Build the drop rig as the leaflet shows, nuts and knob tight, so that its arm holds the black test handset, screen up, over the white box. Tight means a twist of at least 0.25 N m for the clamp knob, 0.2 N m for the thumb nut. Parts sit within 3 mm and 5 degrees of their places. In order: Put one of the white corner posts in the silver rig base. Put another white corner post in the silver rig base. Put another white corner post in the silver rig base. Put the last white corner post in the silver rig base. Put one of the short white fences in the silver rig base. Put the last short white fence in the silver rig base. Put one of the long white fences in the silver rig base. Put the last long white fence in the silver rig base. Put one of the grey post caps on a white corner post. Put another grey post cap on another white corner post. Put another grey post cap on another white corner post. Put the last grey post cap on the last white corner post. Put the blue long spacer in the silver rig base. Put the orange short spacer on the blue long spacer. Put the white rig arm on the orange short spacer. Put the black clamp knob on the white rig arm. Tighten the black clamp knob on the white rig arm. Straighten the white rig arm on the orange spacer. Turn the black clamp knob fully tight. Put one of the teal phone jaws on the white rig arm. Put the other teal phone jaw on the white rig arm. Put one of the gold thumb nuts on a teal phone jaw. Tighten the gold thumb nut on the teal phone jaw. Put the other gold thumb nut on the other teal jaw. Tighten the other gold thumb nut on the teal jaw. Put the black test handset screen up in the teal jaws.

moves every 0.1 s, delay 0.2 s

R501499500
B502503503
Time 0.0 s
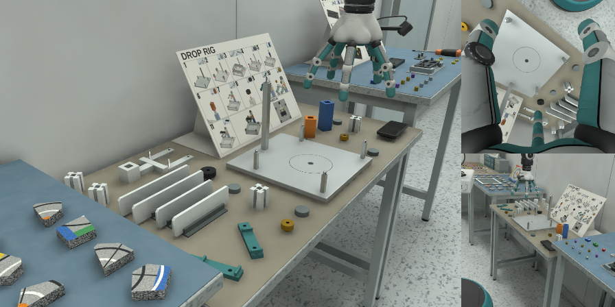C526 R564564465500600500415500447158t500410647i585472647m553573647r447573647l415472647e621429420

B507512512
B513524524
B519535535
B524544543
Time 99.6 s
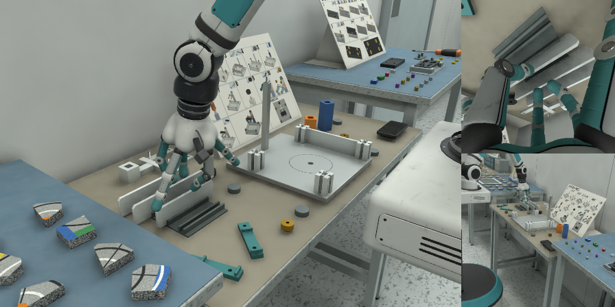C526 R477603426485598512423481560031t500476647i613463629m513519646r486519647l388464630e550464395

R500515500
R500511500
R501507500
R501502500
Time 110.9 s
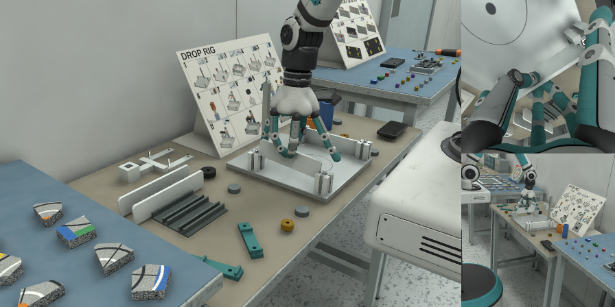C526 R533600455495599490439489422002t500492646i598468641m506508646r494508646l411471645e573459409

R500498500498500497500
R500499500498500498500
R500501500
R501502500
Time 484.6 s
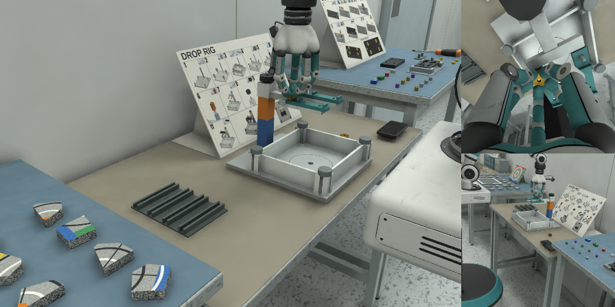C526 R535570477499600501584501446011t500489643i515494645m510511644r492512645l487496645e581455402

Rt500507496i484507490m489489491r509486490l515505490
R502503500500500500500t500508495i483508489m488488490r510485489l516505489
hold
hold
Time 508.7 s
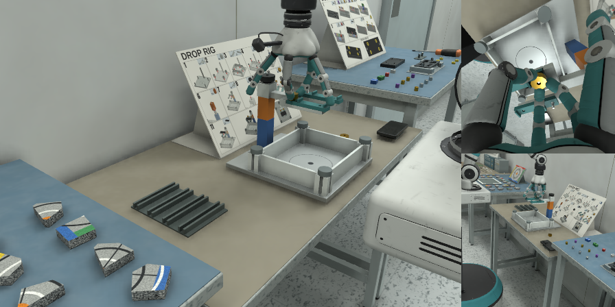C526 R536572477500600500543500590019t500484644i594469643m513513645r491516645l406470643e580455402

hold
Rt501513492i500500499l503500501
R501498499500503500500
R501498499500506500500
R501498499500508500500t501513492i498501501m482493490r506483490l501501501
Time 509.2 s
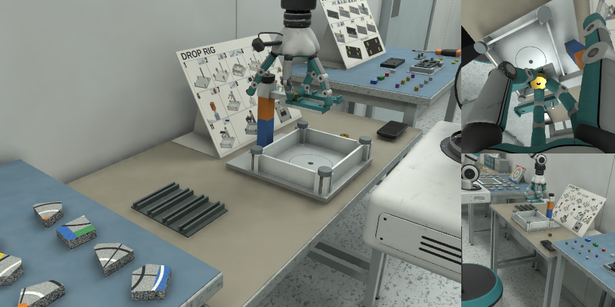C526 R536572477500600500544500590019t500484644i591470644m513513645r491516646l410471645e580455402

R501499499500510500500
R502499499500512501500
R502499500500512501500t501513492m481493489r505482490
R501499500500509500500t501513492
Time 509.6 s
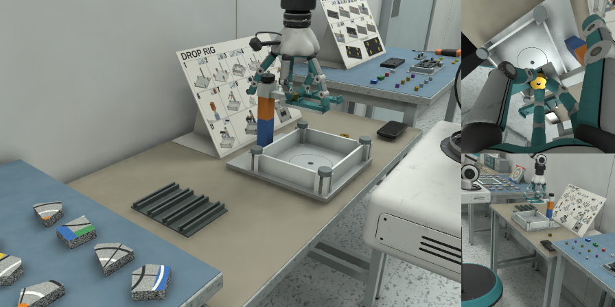C526 R535572477500600500554500584019t500484644i590471645m513513645r491517646l410471645e580455403

R501499500500507499500t501513492m480494490r504482490
R501499499500505500500t501513492
Rt502513492r504481490
Rt502513492
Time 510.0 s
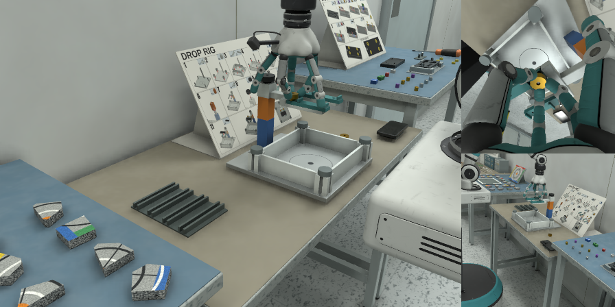C526 R535572477500600500564500577019t500484644i589471645m512513645r491516646l411471645e580455403

Rt502513492
Rt501510494m485494492r506486492
Rt500504498m494498498r501494498
Rt500499500m500501500r499500500
Rr499500500
Rt500499500m499501500r499500500
Rm499501500r499500500
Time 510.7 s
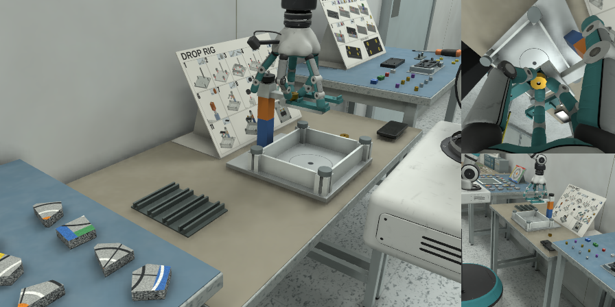C526 R536572477500600500564500577022t500482644i589471645m515514646r491518646l411471645e580455403

Rt500498500m500503500r498502500
Rt500492501i507498497m503507500r494506500l493498496
Rt500489501i513496492m504510500r493506500l487496492
Rt500492501i514495491m503508500l484494490
Rt500496501i512496491m501505501l487496491
Ri511496492l489496491
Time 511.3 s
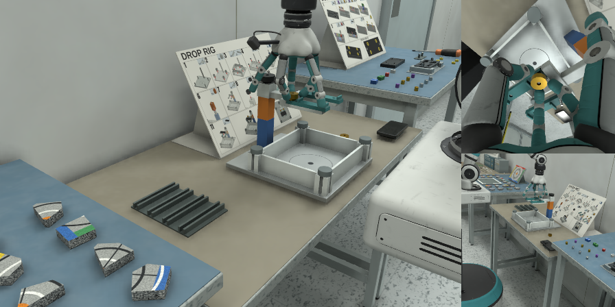C526 R535572477500600500565500576035t500475645i595469642m517520646r486522646l406470643e580455403

R501499500t500499501i508497493l492497493
R501498500i506498495r499500500
R501496500
R501493500i504499496
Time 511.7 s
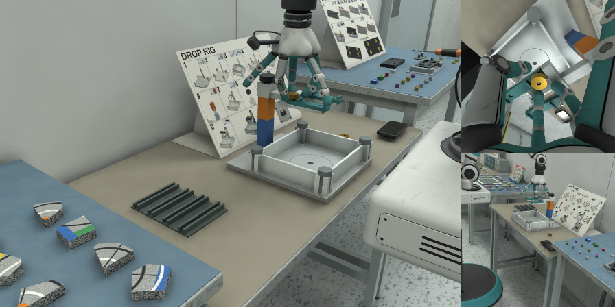C526 R535572477500600500565500576044t500471646i611464631m518525647r483525646l390464631e580455403

R502491500500499500500l499500499
R505489500500497500500
R509488501500494500500
R515486501500490500500
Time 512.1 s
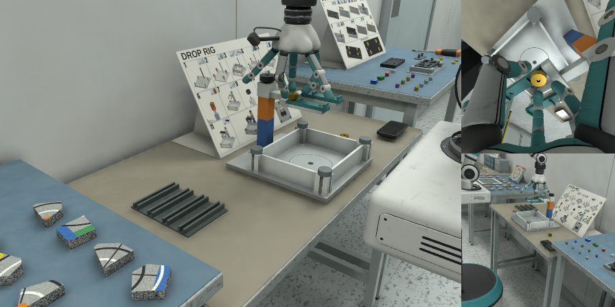C526 R536570477500600500564500577044t500470647i611464631m518525647r482525646l388463630e581455402

R518486502500488500500
R516489502500489500500
R511492502500493500500
R506496501500496500500
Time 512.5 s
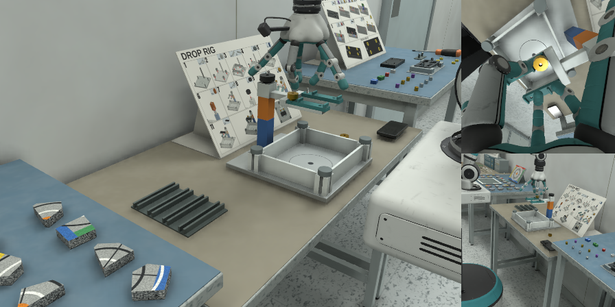C526 R541565477500600500553500585044t500470647i611464631m518525647r482525646l387463629e584454398

hold
R501499500
hold
hold
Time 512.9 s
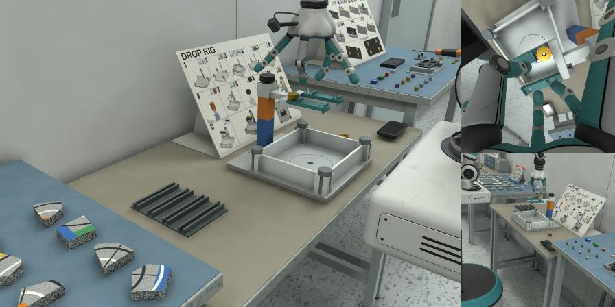C526 R544563478500600500547500588044t500470647i611464631m518525647r482525646l387463629e585453397

Rt500492503i500499500m504505503r496506503l503501503
Rt500474505i492502506m515520505r485520505l511504509
Rt500454503i482506512m526536503r474535503l520507514
Rt500452498i477508514m529540498r471539499l523508515
Rm523531495r477531495l518506510
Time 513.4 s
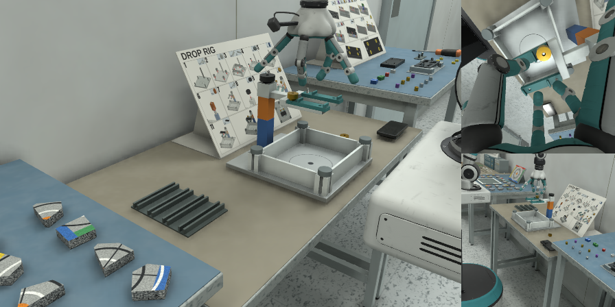C526 R544563478500600500547500588073t500454651i606465635m526535651r474536651l393465634e585453397

Rt500482496l510503505
Rt500491497m505507497
hold
Rt500503499i498501500m500500499r500500499l502500500
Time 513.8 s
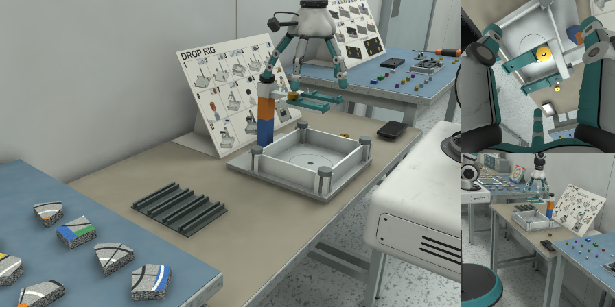C526 R544563478500600500547500588158t500413648i587472646m551570648r449570648l413472646e585453397

R503499503500498500500t500511500i495502500m497497500r503496500l505501500
R505499506500495500500t500513500i492502500m495494500r505494500l508502500
R510499512500491500500t500511500i490503500m494492500r506492500l510503500
R515499516500487500500t500507500i490503500m494491500r506492500l510504500
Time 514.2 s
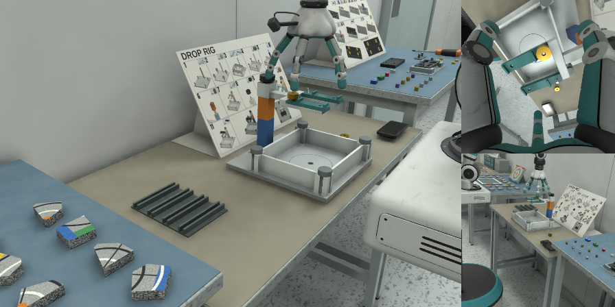C526 R544562479500600500546500589158t500414647i584473647m552571647r448571647l416473647e585453398

R518500518500484500500t500505500i490503500m494491500r506491500l510504500
R520500520501482500500t500504500i490503500m494491500r506491500l510504500
R520500520501482500500t500504500i490503500m494491500r507491500l511503500
R520499520501482500500t500505500i490503500m493491500r507491500l511503500
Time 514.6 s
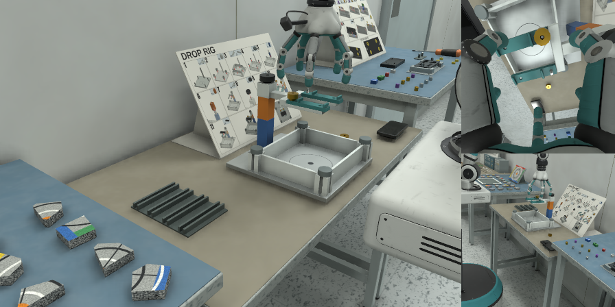C526 R549562485500600500529500596134t500426647i572477647m544561647r456561647l428477647e585454401

R520501521500482499500t500506500i490503500m493491500r507491500l511503500
R519502522500482499500t500508500i490504500m493491500r507491500l511504500
R518505520500482500500t500508500i489504500m493491500r507491500l511504500
R517508518500483500500t500509500i489504500m493491500r507490500l511504500
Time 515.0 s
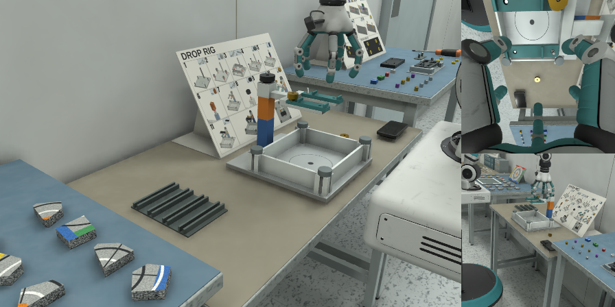C526 R558563494500600500502500600112t500432647i560480647m536550647r464550647l441481647e586456407

R516512518501483500500t500508500i489503500m493490500r507490500l511504500
R515516517501482500500t500509500i489503500m493490500r507490500l512504500
R515517517501482500500t500509500i489504500m493490500r507490500l512504500
R515516517500482500500t500510500i488504500m493490500r507490500l512503500
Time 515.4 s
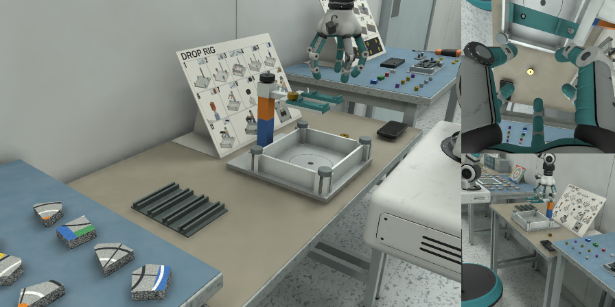C526 R566567504500600500472500596084t500444647i546485647m527538647r473538647l455486647e586460416

R515516517500482500500t500511500i488504500m493490500r507490500l511503500
R514518516501482500500t500511500i489503500m496495500r503495500l506502500
R513518516501482500500t500511500i494502500m496495500r503495500l506502500
R513517515501482499500t500511500i496501500r502497500
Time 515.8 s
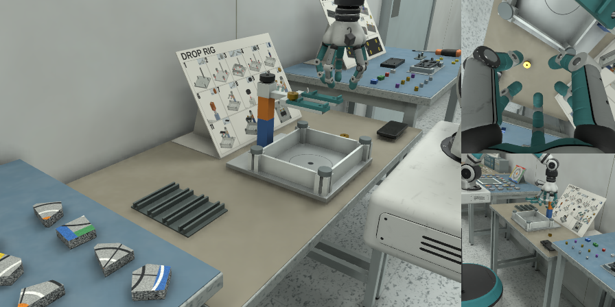C526 R571574511499600499449500586060t500454647i534489647m520528647r480528647l467489647e587463423

R511517513501482499500i498501499m499498499r501499499l501500499
R509517511500482500500t500504498i493503497m496493497r505494497l507502497
R506517507500483500500t500501500i499500500m500499500r501499500l501500500
R505516504501483500500t500503500
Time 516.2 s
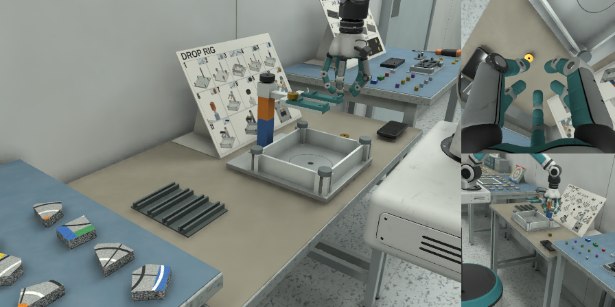C526 R577582518500600500428500569044t500468647i528491647m517523647r483523647l473491647e588468430

R504516502501482500500t500505499i495501498m497497498r502497498l504501498
R504516502500482500500t500511496i487504494m492489494r508489494l513504494
R504515503500482500500t500501500i502500500m501501500r499501500l499500500
R505516503501482500500
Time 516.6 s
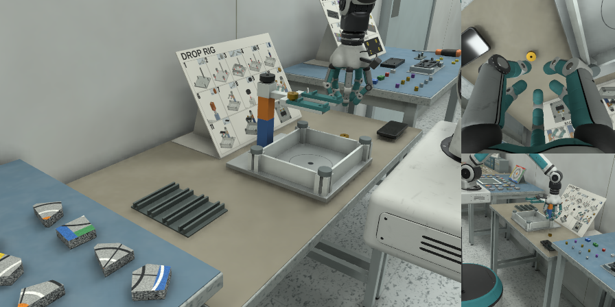C526 R579591521500600500410500544035t500472646i523492645m515520645r485520645l476492645e588473437

R505515503501482500500
R504515503500483500500t500498501l496499502
R502515503500487500500
R502517501500490500500
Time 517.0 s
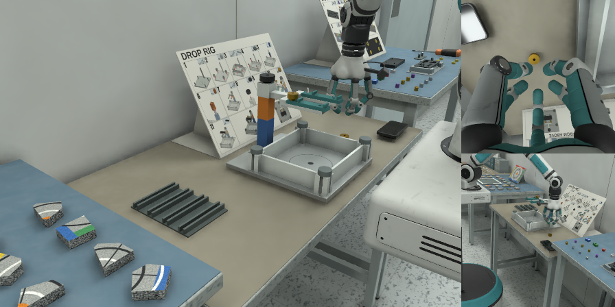C526 R581598522500600500402500521037t500473646i525492646m516521646r485521646l475492646e589476440

R501515500501494500500
R501514499
R501513499
R501513499
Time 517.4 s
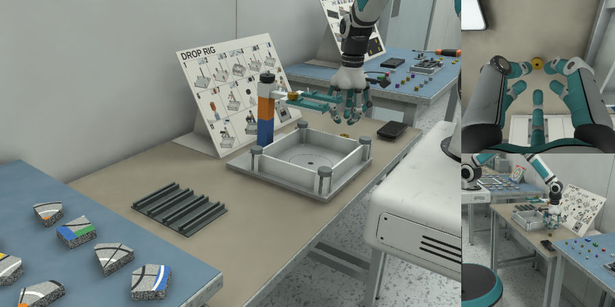C526 R581605524500600500400500506039t500472646i527492646m516522646r484522646l474491647e589480443

R500509499500500500500
R500504499
hold
hold
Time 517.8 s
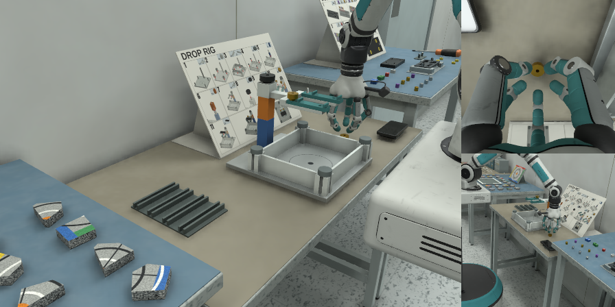C526 R582611524500600500400500506039t500472646i527492646m516522646r484522646l474491647e589482446

hold
hold
hold
R500499498
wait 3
R500500499
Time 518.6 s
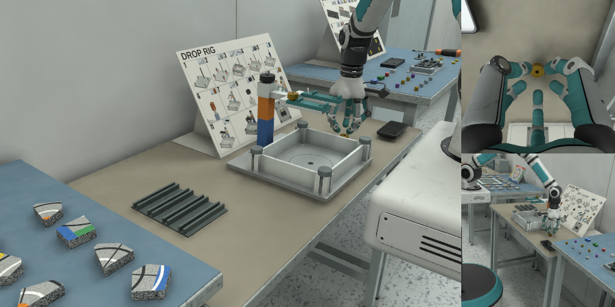C526 R582611523500600500400500506039t500472646i527492646m516522646r484522646l474491647e589482446

R500502499
R501503499
R501504500
R501505499
R501505498
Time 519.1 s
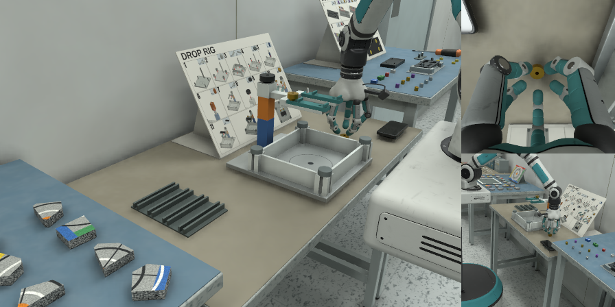C526 R582612523500600500400500506039t500472646i527492646m516522646r484522646l474491647e589483446

R501504498
R501503499
R501503499
R500503499
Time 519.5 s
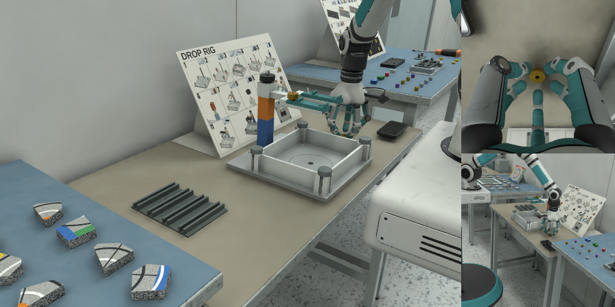C526 R582615523500600500400500506039t500472646i527492646m516522646r484522646l474491647e589484447

R500504499
R500504499
R501503500
hold
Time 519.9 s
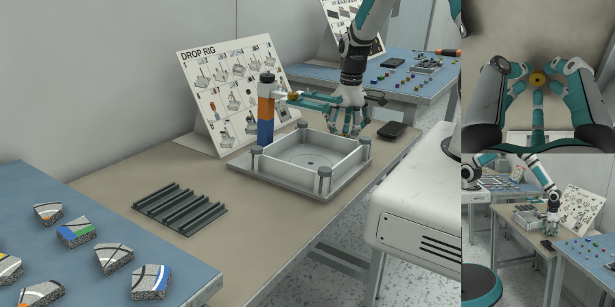C526 R582617523500600500400500506039t500472646i527492646m516522646r484522646l474491647e589485448

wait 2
Rt500503500i497501500m498498500r501498500l504501500
Rt500505500i496501500m497497500r502497500l505502500
hold
Rt500505500i496501500m497497500r503497500l505502499
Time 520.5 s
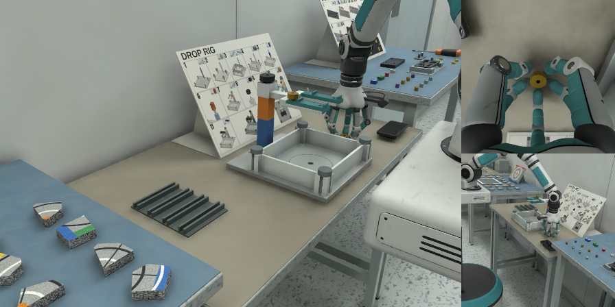C526 R582618524500600500400500506039t500473646i526492646m516522646r484522646l474492647e589486449

Rt500504500i496501500m498497500r502497500l505502499
Rt500504500i496501500m498497500r502497500l505501500
Rt500505500i496501500m498496500r502497500l504501500
Rt500505500i496501500m498496500r503497500l504501500
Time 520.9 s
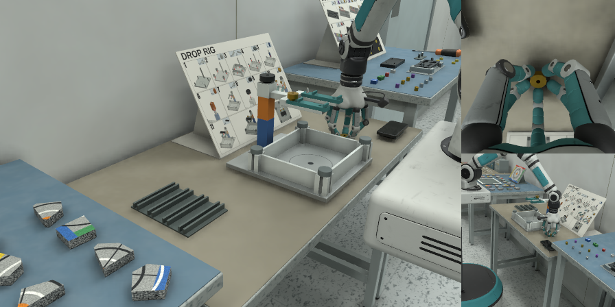C526 R582618524500600500400500506027t500479646i521493646m513518646r487518646l481494646e589486448

Rt500499500i496502500m501500500r503497500l502501500
Ri500500499r503497501l500500499
Rt500504498i497501498m497496498r501498499l504501498
Rt500508497i492503496m494492496r504494496l508503496
